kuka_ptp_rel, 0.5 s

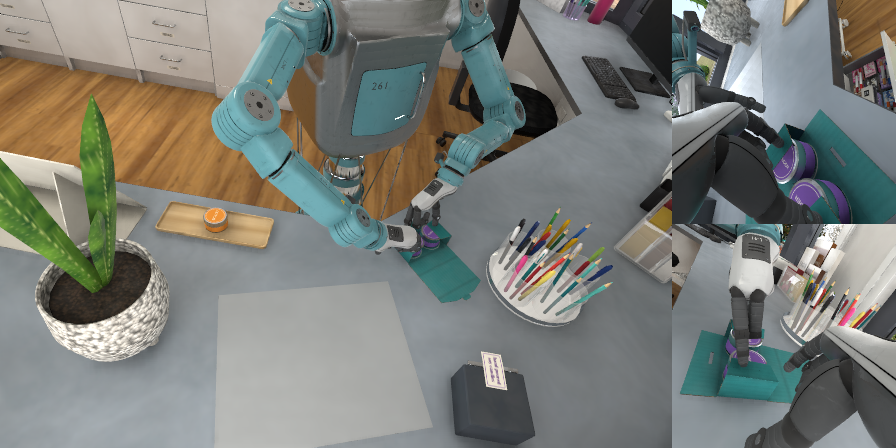R joints 91 46 -123 91 -15 24 99, 459 -135 62, -15 33 -93, 44 86 24, 55, tips 16 -1 124, 15 94 125, 6 44 74. L joints 50 22 -70 105 44 -59 -20, 421 -29 53, 26 1 -96, -5 100 0, 56, tips 15 1 124, 15 -95 125, 6 -44 74. Torso joints 285. Base. Camera 851 -627 773, -54 40 -74, 48 87 12

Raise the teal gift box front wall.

R: PTP_REL {A1 -30.97, A2 14.09, A3 28.97, A4 20.14, A5 2.78, A6 -28.66, A7 -8.03}
L: GRIP(40.3)
L: SET_thumb({thumb_x -0.9, thumb_y -1.6, thumb_z 0.0})
